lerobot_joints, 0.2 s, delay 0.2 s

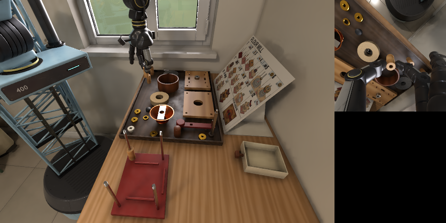R joints -19 24 36 127 -24 36 -85, 386 382 1013, 0 0 -100, -92 39 0, 17, tips 0 -20 175, 30 101 174, 0 20 178, -30 94 176. Torso joints 555. Camera 912 -141 1364, -46 60 -66, 81 59 -3
{"j1.pos": -18.8, "j2.pos": 23.6, "j3.pos": 35.7, "j4.pos": 126.6, "j5.pos": -23.5, "j6.pos": 36.1, "j7.pos": -85.5, "grip.pos": 11, "thumb_x.pos": 0.0, "thumb_y.pos": -20.3, "thumb_z.pos": 175.5, "index_x.pos": 30.3, "index_y.pos": 100.9, "index_z.pos": 174.1, "middle_x.pos": 0.0, "middle_y.pos": 20.4, "middle_z.pos": 177.7, "ring_x.pos": -30.3, "ring_y.pos": 94.0, "ring_z.pos": 176.0, "t1.pos": 555.1}

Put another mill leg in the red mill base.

{"j1.pos": -14.0, "j2.pos": 21.6, "j3.pos": 33.1, "j4.pos": 126.1, "j5.pos": -19.8, "j6.pos": 37.1, "j7.pos": -82.6, "grip.pos": 2, "thumb_x.pos": 0.0, "thumb_y.pos": -9.7, "thumb_z.pos": 171.5, "index_x.pos": 30.3, "index_y.pos": 100.6, "index_z.pos": 174.2, "middle_x.pos": 0.0, "middle_y.pos": 4.8, "middle_z.pos": 172.3, "ring_x.pos": -30.3, "ring_y.pos": 94.1, "ring_z.pos": 176.0, "t1.pos": 555.1}
